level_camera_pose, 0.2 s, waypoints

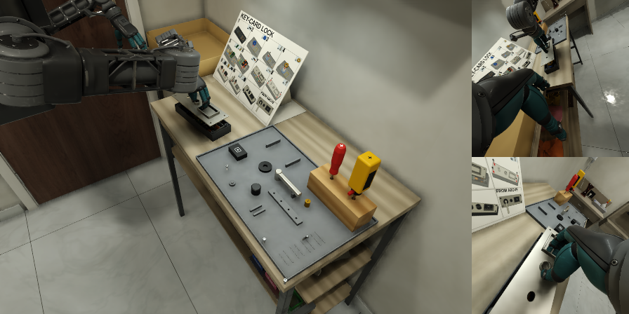R -139 691 969, 1 100 2, 70 1 -72, 41, tips 15 19 124, 24 76 125, 6 75 125, -10 43 56. L -430 629 1225, 0 100 0, -84 0 55, 96, tips 15 12 123, 21 -106 124, 4 -106 125, -13 -107 122. Base. Camera 783, 0 71 71, 100 1 0
R465673492501600502570501428041t500500500i500500500m500500500r500500500 L393657556500600500416500555096t500500500i500500500m500500500r500500500 B500500500

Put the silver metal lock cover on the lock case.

R467673493501600502570501428026t502525493i499486497m500489497r500499501
